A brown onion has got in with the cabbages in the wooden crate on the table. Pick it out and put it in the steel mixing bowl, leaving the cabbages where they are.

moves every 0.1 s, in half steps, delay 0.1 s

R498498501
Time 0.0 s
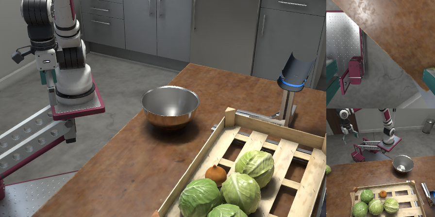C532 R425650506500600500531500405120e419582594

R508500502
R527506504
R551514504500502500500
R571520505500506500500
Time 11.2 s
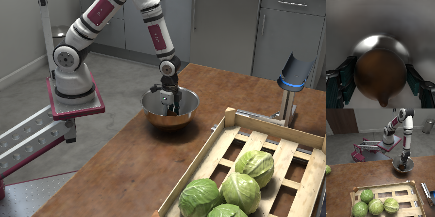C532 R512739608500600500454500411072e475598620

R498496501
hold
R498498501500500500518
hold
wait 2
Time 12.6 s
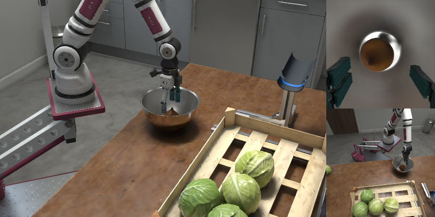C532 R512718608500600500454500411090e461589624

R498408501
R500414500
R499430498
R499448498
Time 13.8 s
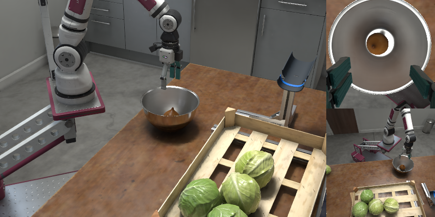C532 R512694608500600500454500411090e443580627

hold
hold
hold
hold
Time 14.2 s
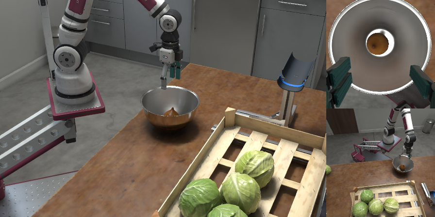C532 R512694608500600500454500411090e443580627

done
